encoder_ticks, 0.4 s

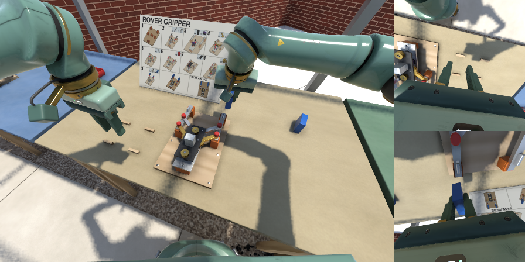R joints 108 30 -92 99 -139 106 50, 578 -125 117, 34 -7 -94, 23 97 1, 19. L joints 105 52 -77 124 145 -127 -84, 420 207 151, 0 0 -100, 38 93 0, 33. Torso joints 243. Base. Camera 183 -2 431, 62 -1 -78, -2 -100 0
3274,2385,1004,3177,472,3249,2619,19,3238,2634,1171,3453,3696,605,1091,33,243,0,0,2048

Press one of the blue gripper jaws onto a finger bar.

3282,2357,1001,3258,446,3328,2765,8,3238,2633,1171,3453,3695,605,1092,33,243,0,0,2048
